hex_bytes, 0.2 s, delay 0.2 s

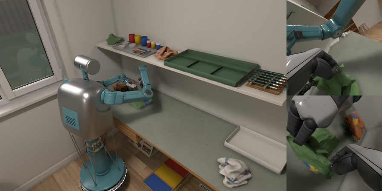R -55 938 1625, 42 88 -21, -58 44 69, 0, tips 16 41 124, 22 55 126, 5 55 126. L -155 939 1539, 23 94 -25, -82 33 48, 0, tips 17 -44 122, 22 -58 125, 5 -56 124. Base. Camera 1875, -5 52 85, 100 9 0

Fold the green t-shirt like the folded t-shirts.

7FD9117FD8DF7BB7C5FFF8008008008008008008008008007B98EF8208A5833803FFF800800800800800800800800800800800800
